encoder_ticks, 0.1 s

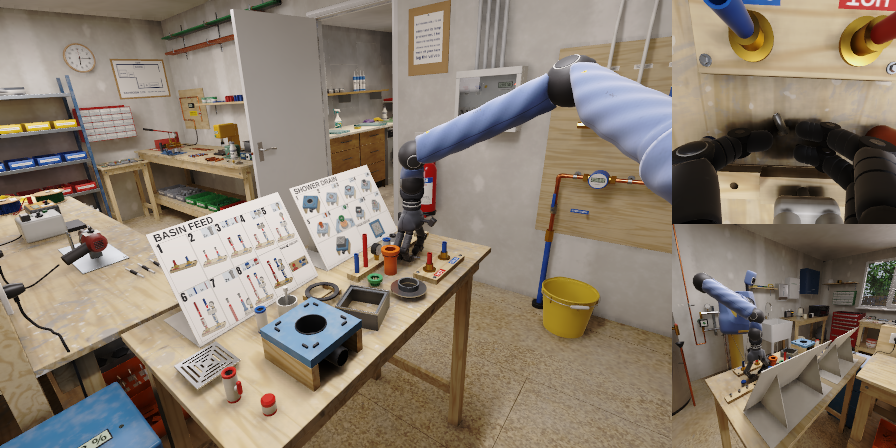R joints 42 116 -72 94 -62 17 36, 268 -976 8, 0 0 -100, 78 63 0, 24, tips 0 -24 158, 15 22 160, -15 22 160. Torso joints 636. Base. Camera 639 89 560, -10 -93 -35, -99 14 -7
2528,3367,1227,3115,1345,2238,2461,24,0,-24,158,15,22,160,-15,22,160,636,0,0,2048

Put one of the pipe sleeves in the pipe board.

2527,3368,1226,3113,1345,2240,2458,24,0,-24,158,15,22,160,-15,23,160,636,0,0,2048
